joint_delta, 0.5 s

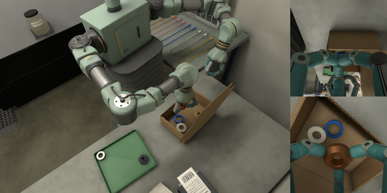R joints 87 15 -95 102 -126 103 139, 447 -9 122, -1 0 -100, -10 99 0, 36, tips 0 -29 132, 22 13 131, -20 12 131. L joints 65 61 -65 115 -108 90 52, 430 221 149, 0 -47 -88, 87 44 -23, 0, tips 0 7 132, 6 -3 133, -5 -3 133. Torso joints 360. Base. Camera 719 -405 869, -49 34 -80, 68 72 -12

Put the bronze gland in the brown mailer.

R482343515323485512581485t500521488i476482481m522487484 L500499500501499500502500t500491493i487507489m514508489 B500500500
